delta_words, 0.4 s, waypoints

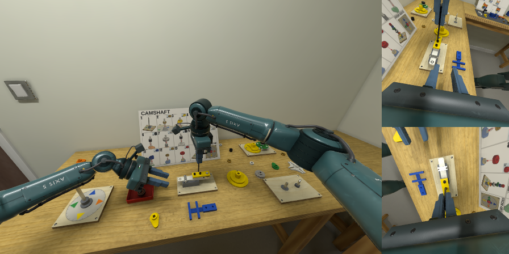R 33 347 391, 0 100 -1, -20 1 98, 4. L -96 392 330, 84 53 12, 15 0 -99, 30. Base. Camera 1315, 0 46 89, 100 0 0

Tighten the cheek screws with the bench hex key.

R right 4 away 1 ccw 15 tipleft 1 close 4 L right 0 B500500500
